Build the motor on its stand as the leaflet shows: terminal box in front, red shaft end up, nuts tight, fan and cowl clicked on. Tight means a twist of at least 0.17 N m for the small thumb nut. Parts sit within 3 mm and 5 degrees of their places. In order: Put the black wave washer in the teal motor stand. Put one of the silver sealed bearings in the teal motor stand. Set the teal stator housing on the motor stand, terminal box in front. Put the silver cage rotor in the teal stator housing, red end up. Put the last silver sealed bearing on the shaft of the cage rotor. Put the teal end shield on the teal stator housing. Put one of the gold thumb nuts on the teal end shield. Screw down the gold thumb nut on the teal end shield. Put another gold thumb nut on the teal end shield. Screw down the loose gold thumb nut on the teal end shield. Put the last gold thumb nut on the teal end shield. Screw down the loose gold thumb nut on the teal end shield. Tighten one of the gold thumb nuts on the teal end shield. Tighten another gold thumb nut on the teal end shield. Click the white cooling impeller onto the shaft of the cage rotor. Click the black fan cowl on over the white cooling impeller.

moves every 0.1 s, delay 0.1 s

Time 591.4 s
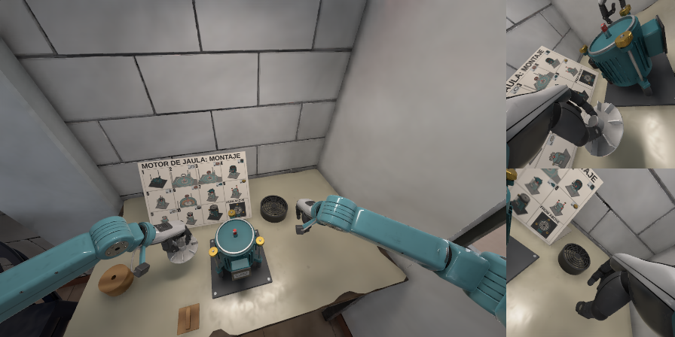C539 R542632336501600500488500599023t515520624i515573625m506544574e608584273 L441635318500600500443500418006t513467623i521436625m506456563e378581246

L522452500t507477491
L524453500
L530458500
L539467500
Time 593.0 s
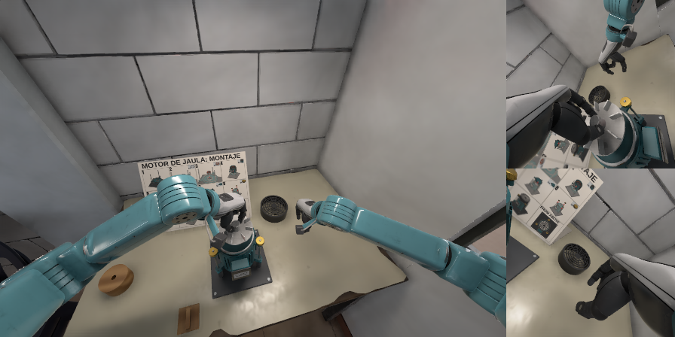C539 R542632336501600500488500599023t515520624i515573625m506544574e608584273 L486606318500600499443500418007t519468624i521436625m506455562e409588278

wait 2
L497502501
L495504502
L495504502
L497502502
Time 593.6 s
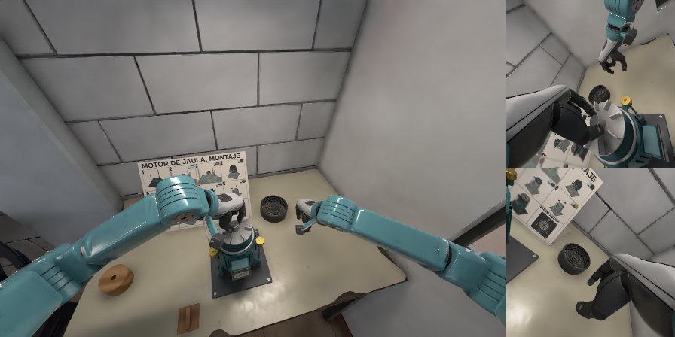C539 R542632336501600500488500599023t515520624i515573625m506544574e608584273 L485607318500600499443500418007t519468624i521436625m506455562e408589278

L499501501
hold
Lt504476491i499525489
hold
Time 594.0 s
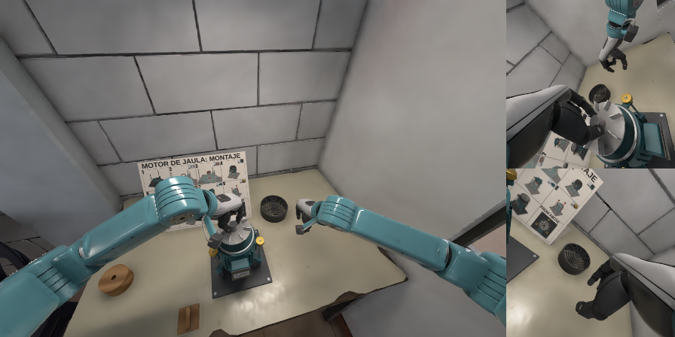C539 R542632336501600500488500599023t515520624i515573625m506544574e608584273 L485608319500600499443500418007t519468624i521436625m506455562e407589277

hold
Li503523491
Lt499477491i504522492
Lt497477491
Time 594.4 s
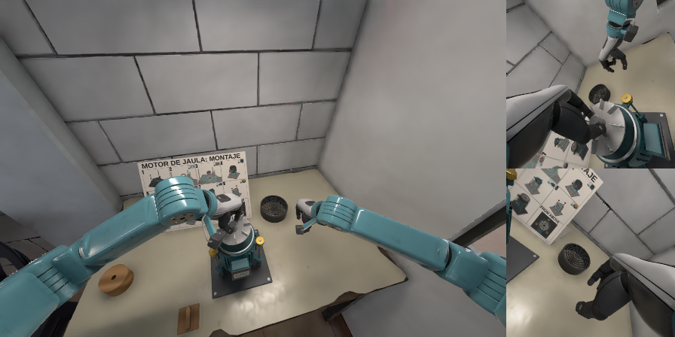C539 R542632336501600500488500599023t515520624i515573625m506544574e608584273 L485608318500600499443500418006t524467624i515437625m506455562e407589277

hold
L500500501500500501500t496478492i504524491
L501501501499500503500
L502503501499500504500
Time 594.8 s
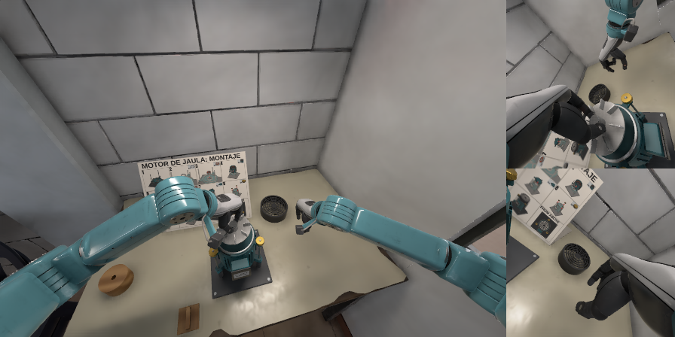C539 R542632336501600500488500599023t515520624i515573625m506544574e608584273 L485608319500600499443499418006t523467624i515436625m506455562e407589277

L502505500t496478491
L501506500
L500506500
L500506500
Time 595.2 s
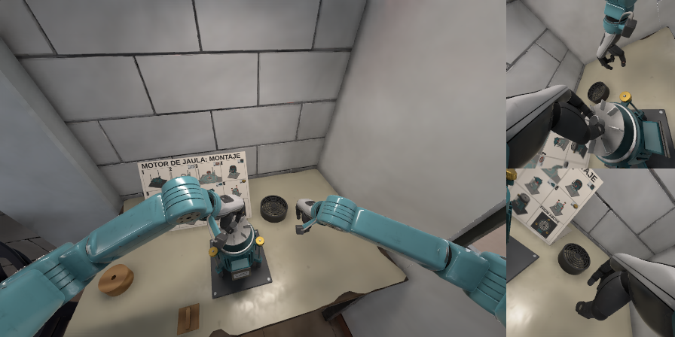C539 R542632336501600500488500599023t515520624i515573625m506544574e608584273 L485610319496600499443497418007t520467624i515436625m506455562e409589278

L500506500
L500505500t498478492i504523491
L500506500
L499507500
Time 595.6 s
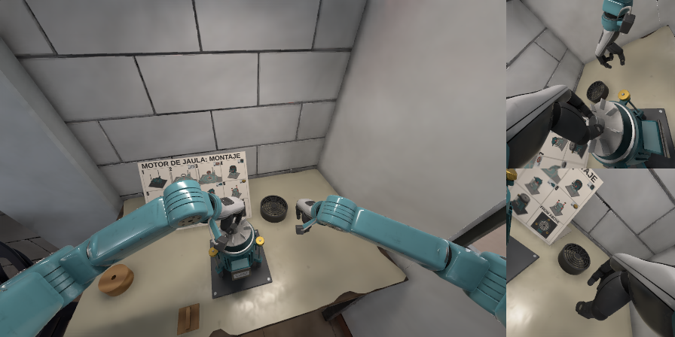C539 R542632336501600500488500599023t515520624i515573625m506544574e608585273 L485612319496600499443497418004t518466623i516439624m506455562e409590277

L499508500
L499508501e497500498
L499508501t502477491i504521491
L499506501t503476491i504522491
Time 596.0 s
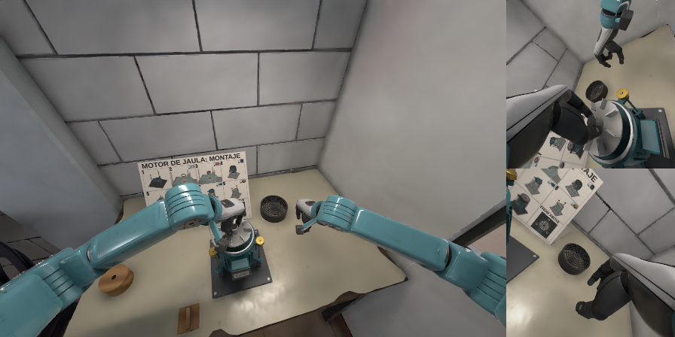C539 R542632336501600500488500599023t515520624i515573625m506543574e608584273 L485614319496600499443497418003t515466624i516440624m506455562e408590277

Lt503481493i503517494
L501499499500500500500t505484493i503517492
Li503514493
Lt506488495i503516493
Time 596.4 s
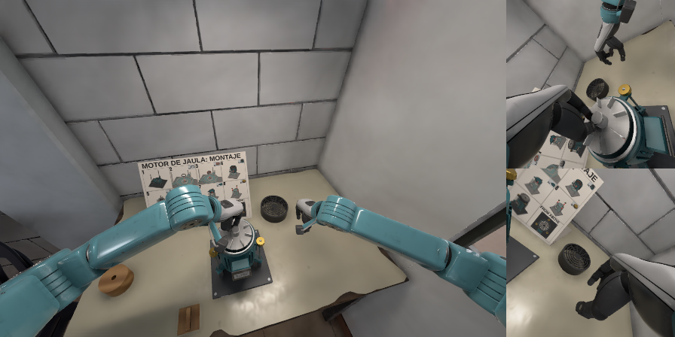C539 R542632336501600500488500599023t515520624i515573625m506543574e609584272 L484616320496600499444497417000t512453620i517447623m506455562e408590276

hold
hold
Lt507488496i503518492
Li504519491
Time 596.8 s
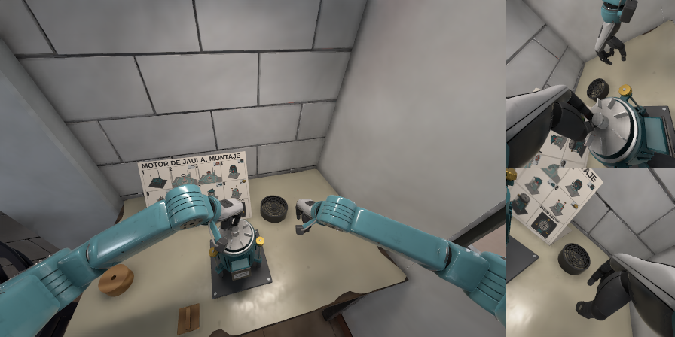C539 R542632336501600500488500599023t515520624i515573625m506543574e608584273 L484615320495600500444497417000t510451619i517446623m506455562e408590276

L502499496t507493498i502514494m500500502
L502497495t506506502i500504498m500502507
L502492496499501498500t506515504i499494501m500500507
L502487497499501496500t505516504i499493501m500501508
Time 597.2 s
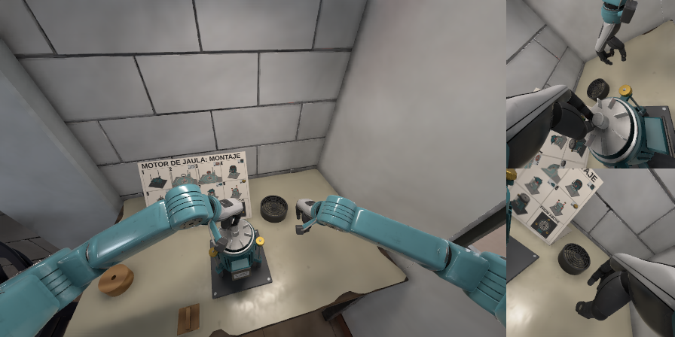C539 R542632336501600500488500599023t515520624i515573625m506543574e608585273 L484615320495600499444497417000t510452620i516446624m506456565e408590276

L503484496500501496500t504514504i499493502
L503483496t504504502i500498501m500500504
L504487495t502501501i500504501
L506493494t500499500i500506500
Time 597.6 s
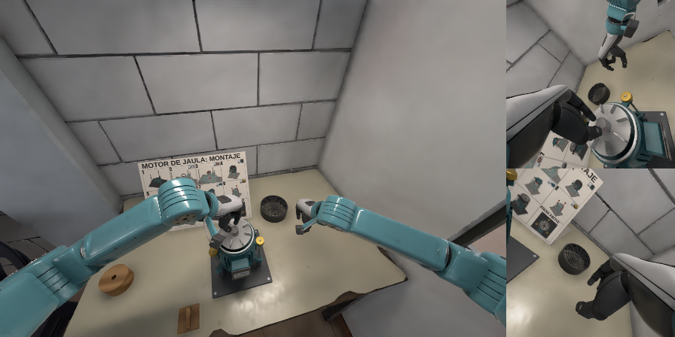C539 R542632336501600500488500599023t515520624i515573625m506543574e608585273 L485609319500600499443499418005t515467624i516438626m506457573e407589277

L504499495i501507500
Li501508499
L500501499t501488497i502512496
Lt500499500i500502500
